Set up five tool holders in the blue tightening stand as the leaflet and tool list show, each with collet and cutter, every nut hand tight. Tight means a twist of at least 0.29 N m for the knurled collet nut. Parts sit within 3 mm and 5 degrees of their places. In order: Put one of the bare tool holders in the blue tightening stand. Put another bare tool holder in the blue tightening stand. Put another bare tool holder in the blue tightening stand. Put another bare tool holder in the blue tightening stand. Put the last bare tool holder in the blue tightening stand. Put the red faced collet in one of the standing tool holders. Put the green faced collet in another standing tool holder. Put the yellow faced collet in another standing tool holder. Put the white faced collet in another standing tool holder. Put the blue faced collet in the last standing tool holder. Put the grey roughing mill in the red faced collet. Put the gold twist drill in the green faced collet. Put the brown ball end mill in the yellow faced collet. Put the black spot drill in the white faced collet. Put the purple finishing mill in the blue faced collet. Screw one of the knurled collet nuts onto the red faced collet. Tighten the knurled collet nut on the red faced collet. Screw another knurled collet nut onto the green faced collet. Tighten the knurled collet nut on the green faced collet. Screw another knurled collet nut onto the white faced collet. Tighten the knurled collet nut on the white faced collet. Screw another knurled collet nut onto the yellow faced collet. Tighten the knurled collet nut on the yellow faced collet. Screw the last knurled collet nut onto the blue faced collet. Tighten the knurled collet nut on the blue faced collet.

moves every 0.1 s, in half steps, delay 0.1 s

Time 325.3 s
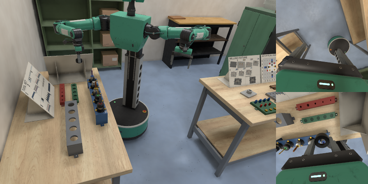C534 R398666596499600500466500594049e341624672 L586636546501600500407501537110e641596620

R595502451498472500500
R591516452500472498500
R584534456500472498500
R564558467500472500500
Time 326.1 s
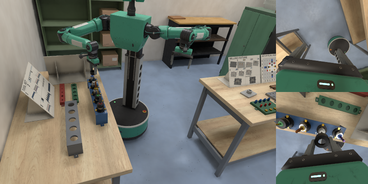C534 R426683580499600500433500574049e358632644 L586636546501600500407501537110e641596620

R498514502500498500500
R500506502
R500502504
R498500504
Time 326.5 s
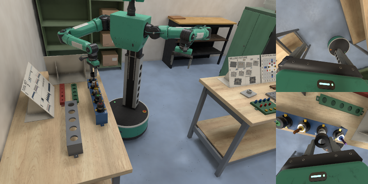C534 R426686580500600500432500573049e358634644 L586636546501600500407501537110e641596620

hold
hold
hold
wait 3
R498498504
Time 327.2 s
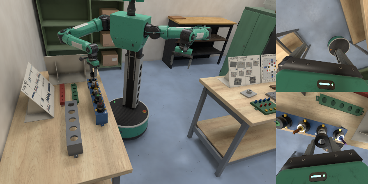C534 R426686580500600500432500573049e358634644 L586636546501600500407501537110e641596620

hold
R498498504
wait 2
R500508504
R500522504
R500538504500500498500
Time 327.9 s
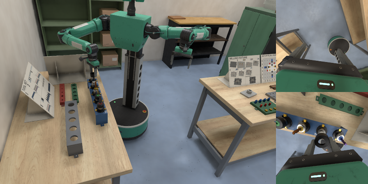C534 R426687580500600500432500573049e358634644 L586636546501600500407501537110e641596620

R500548502
R500550502
R500544502
R500532502
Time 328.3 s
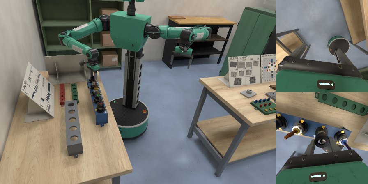C534 R426697580500600500432500573049e359639645 L586636546501600500407501537110e641596620

R500522504
R500514504
R498512502
R498508502
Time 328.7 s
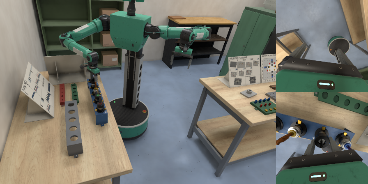C534 R426703580500600500432500573049e359642646 L586636546501600500407501537110e641596620

R498502504
hold
hold
Re498486496
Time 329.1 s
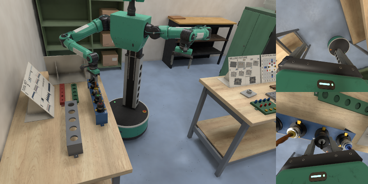C534 R426704580500600500432500573049e360642646 L586636546501600500407501537110e641596620

Re497458486
R500502504e497440480
Re499438480
Re503442480
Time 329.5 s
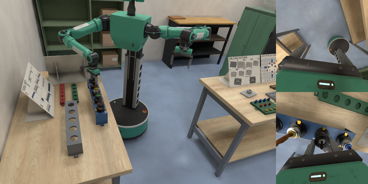C534 R426704580500600500432500573049e359635643 L586636546501600500407501537110e641596620

R500502506e505438480
Re507446482
hold
R498502506
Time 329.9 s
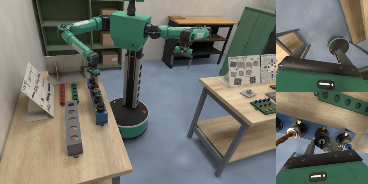C534 R426704580500600499432501573049e359622640 L586636546501600500407501537110e641596620

hold
hold
R500502506502544500500
R500502506502588500500e502506498
R498502506502606500500
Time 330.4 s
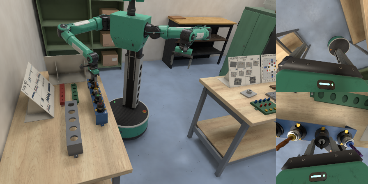C534 R426704580500600499449501586049e359622640 L586636546501600500407501537110e641596620

R498502506502608500500
R498502506502608500500
R498502506502608500500
R498502508502610498500e502512500
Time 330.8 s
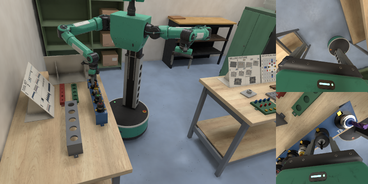C534 R426704580500600499525501597049e359623640 L586636546501600500407501537110e641596620

R498502508502610498500e502512500
R498502508502608498500e502512500
R500502508502608498500
R500502508502608498500
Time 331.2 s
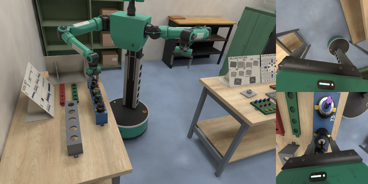C534 R426704580500600498587501549049e359625641 L586636546501600500407501537110e641596620

R500502508504608498500
R500502508504608498500
R500502508502610498500
R500502508502608498500e502514502
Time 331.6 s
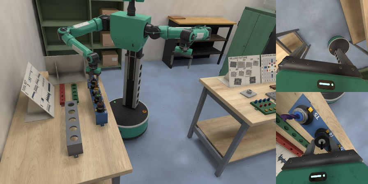C534 R426704580499600499596500472049e359629642 L586636546501600500407501537110e641596620

R502502506502608498500e502516502
R502502506500608498500
R502502506500610498500
R502502506500608496500e502518504
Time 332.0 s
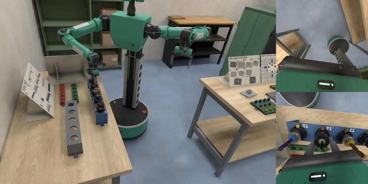C534 R426704580499600499547500412049e359632643 L586636546501600500407501537110e641596620

R502502506500608496500
R502502504500608498500
R502502504500600498510
R502502504500566498508
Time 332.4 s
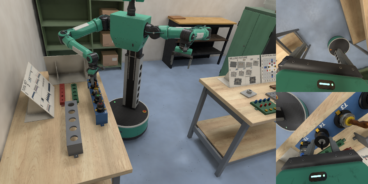C534 R426704580500600500471500404050e359635644 L586636546501600500407501537110e641596620

hold
hold
hold
hold
R500498502500454500500e502488492
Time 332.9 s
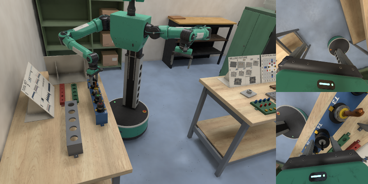C534 R426705580500600500453500412057e359637644 L586636546501600500407501537110e641596620

R500498502500410500500
R498498502498392500500
R500498504498390500500
R500498504498390500500e500478492
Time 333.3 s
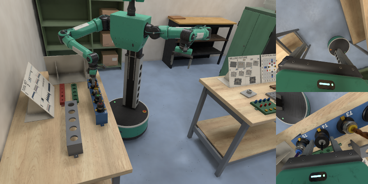C534 R426705580500600500514500401057e359635643 L586636546501600500407501537110e641596620

R500498502498390500500
R498498502500390500500
R498498504500388500500
R498498502498390500500
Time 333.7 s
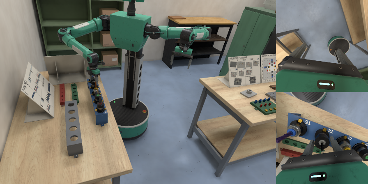C534 R426705580500600500582500443057e359631642 L586636546501600500407501537110e641596620

R500500502498390500500e502486494
R500498502498390500500
R500498504500390500500
R500498504500390500500
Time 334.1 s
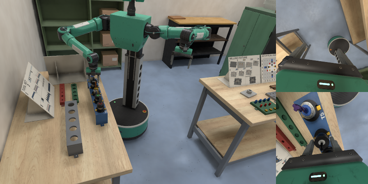C534 R426705580500600500598500521057e359628641 L586636546501600500407501537110e641596620

R498500502498390500500e502484494
R498498502498390500500
R498498502500390500500
R500500504500390500500
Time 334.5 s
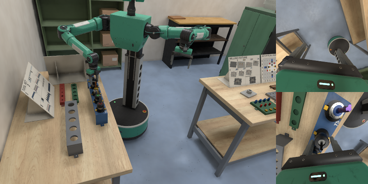C534 R426705580500600500551500586057e359625640 L586636546501600500407501537110e641596620

R500498504500390500500
R500498504500390500500
R498498502500390498500e502488496
R498498502498390498500
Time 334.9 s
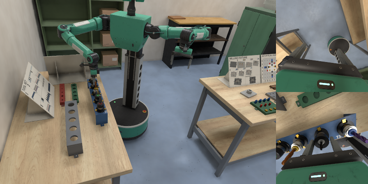C534 R426705581500600500472500596057e359623640 L586636546501600500407501537110e641596620

R498498502498390500500
R500500504500390500500
R500498502500390500500
R500498502498390500500e504484492
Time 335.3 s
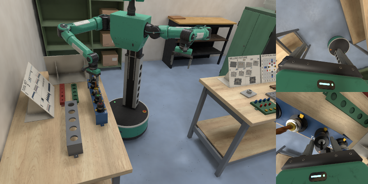C534 R426705581500600500411500545057e360621639 L586636546501600500407501537110e641596620

R500498502498390500500
R500498504500390500500
R498496504500398500500
R498500504500436500500
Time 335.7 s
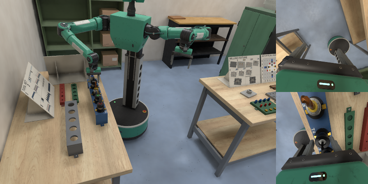C534 R426705580500600500406500466057e360618639 L586636546501600500407501537110e641596620

hold
R500500502500496500500
R500498502
hold
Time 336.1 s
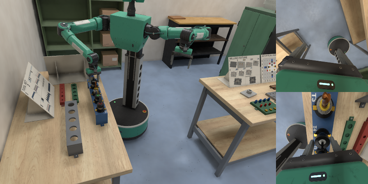C534 R426705580500600500414500448057e360618638 L586636546501600500407501537110e641596620

R498498502498502500460
R498498502498500500460
R498498504500500500460
R502498504500500500490
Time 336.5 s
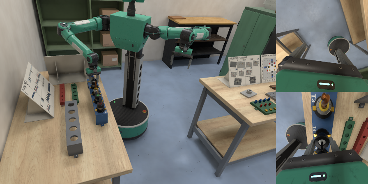C534 R426705580500600499414500449049e360618639 L586636546501600500407501537110e641596620

R502498504500508500490
R500498504500544500490
R500498504500586500500
R500498504502606500500e502504498
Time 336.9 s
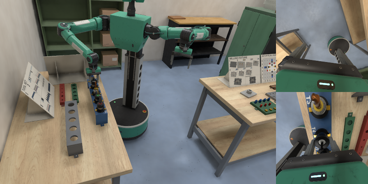C534 R426705580500600499405500469049e360618639 L586636546501600500407501537110e641597620

R500498504502608500500
R500498504500610500500
R500498504500610500500
R500498504500610500500
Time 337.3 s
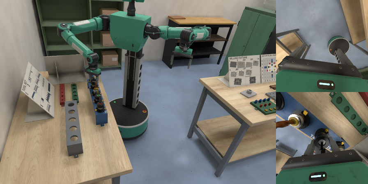C534 R426705580500600500412500548049e360620639 L586636546501600500407501537110e641596620

R500498504500610500500
R500498504502608500500e502510500
R500498504502608500500
R500498504500610500500
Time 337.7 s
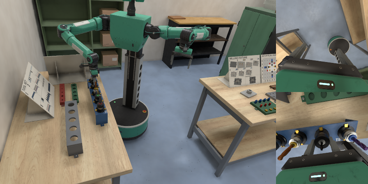C534 R426705580500600500473500596049e359622640 L586636546501600500407501537110e641596620

R500498506500610500500e500508500
R500498506502608500500
R500498506502608498500
R500498506500610498500
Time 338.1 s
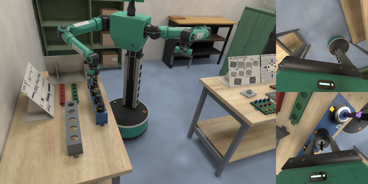C534 R426705580500600500552501586049e359624640 L586636546501600500407501537110e641597620

R500498506502610498500
R500498506502610498500e502510500
R500498506502610498500
R500498506502608498500
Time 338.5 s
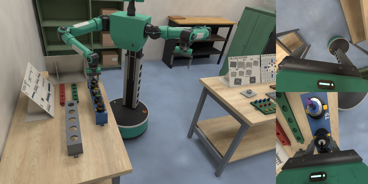C534 R426705580500600499598501521049e359627641 L586636546501600500407501537110e641596620

R500498506502610498500
R500498506502610498500
R500498506500610498500
R500498506500608498500e502512502
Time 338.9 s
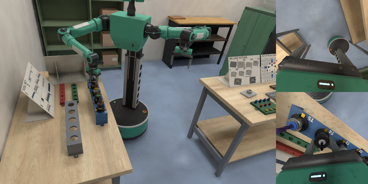C534 R426705580500600500582500443049e359630642 L586636546501600500407501537110e641596620

R500498506500608498500
R500498504500608500500
R500498504500608500500
R500498504500610498500
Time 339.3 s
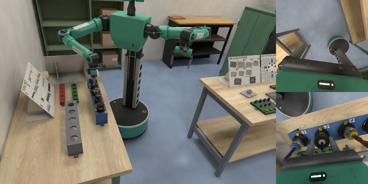C534 R426705580499600500516500401049e359633643 L586636546501600500407501537110e641596620

R500498504500602498510e502514502
R500498504500564500508
R500498504500524500500
R500498502
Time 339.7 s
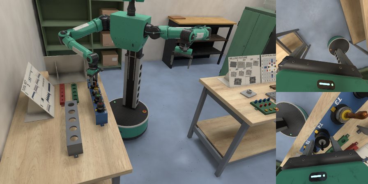C534 R426705581500600500458500409057e359636644 L586636546501600500407501537110e641596620

hold
hold
hold
R500498502500454500500
R500498502500408500500
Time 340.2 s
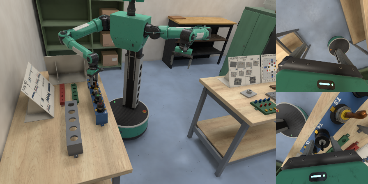C534 R426705580500600500461500408057e359636644 L586636546501600500407501537110e641596620

R500498502498390500500
R500500504498390500500
R498498504500390500500e500482494
R498498502500390500500
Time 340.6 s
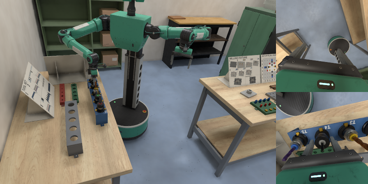C534 R426705581500600500540500408057e359634643 L586636546501600500407501537110e641596620

R500498502498390500500
R500498504498390500500e500480494
R498498504500390500500
R498498502500390500500
